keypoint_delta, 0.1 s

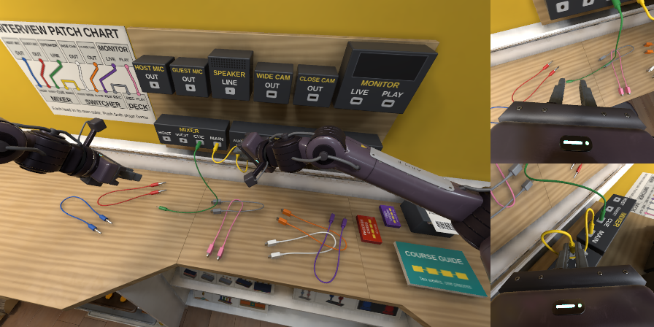R -15 418 476, -55 55 63, -63 -77 11, 10. L -313 431 399, 31 82 48, 85 0 -53, 28. Base. Head -2 44. Camera 657, 0 70 72, 100 0 0

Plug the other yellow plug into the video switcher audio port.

R501500502493492501506508499 L500500500
